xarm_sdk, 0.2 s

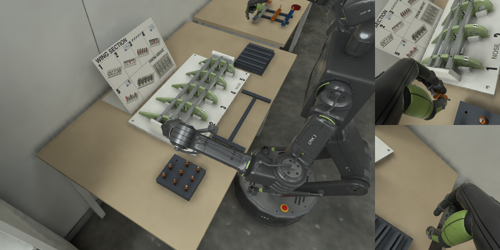R 474 -445 184, 0 1 -100, 100 -1 0, 11, tips 15 28 125, 15 65 126, 7 43 74, -10 40 66, -22 39 60. L 491 457 139, 8 -2 -100, -64 76 -6, 5, tips 15 -36 124, 23 -54 125, 6 -57 125, -9 -41 58, -21 -40 53. Base. Camera 239 909 884, 26 -56 -78, -90 -43 0
right.set_servo_cartesian([473.9, -444.8, 183.8, -179.9, -0.3, 89.4])
right.set_gripper_position(98)
right.move_thumb(15.4, 28.3, 124.7)
right.move_index(15.3, 65.4, 125.6)
right.move_middle(6.5, 43.4, 74.4)
right.move_ring(-10.2, 40.4, 65.6)
right.move_little(-21.6, 39.1, 59.7)
left.set_servo_cartesian([491.0, 457.2, 139.0, -176.3, 2.5, -139.8])
left.set_gripper_position(42)
left.move_thumb(15.4, -35.8, 123.8)
left.move_index(23.5, -54.3, 125.3)
left.move_middle(6.4, -56.8, 125.2)
left.move_ring(-9.5, -40.6, 58.4)
left.move_little(-21.3, -40.3, 53.1)
base.move(0.0, 0.0, 0.0)

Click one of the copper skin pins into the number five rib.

right.set_servo_cartesian([474.2, -445.0, 183.5, -179.9, -0.3, 89.4])
right.set_gripper_position(97)
right.move_thumb(15.3, 28.1, 124.7)
right.move_index(14.9, 65.4, 125.6)
right.move_middle(5.7, 44.0, 74.1)
right.move_ring(-10.3, 40.3, 65.4)
right.move_little(-20.8, 39.2, 59.3)
left.set_servo_cartesian([496.0, 432.4, 146.9, -176.3, 2.5, -140.3])
left.set_gripper_position(0)
left.move_thumb(15.6, -44.1, 121.1)
left.move_index(22.6, -50.7, 124.1)
left.move_middle(6.1, -52.1, 123.1)
left.move_ring(-9.5, -41.3, 57.0)
left.move_little(-21.1, -40.9, 52.3)
base.move(0.0, 0.2, 0.0)
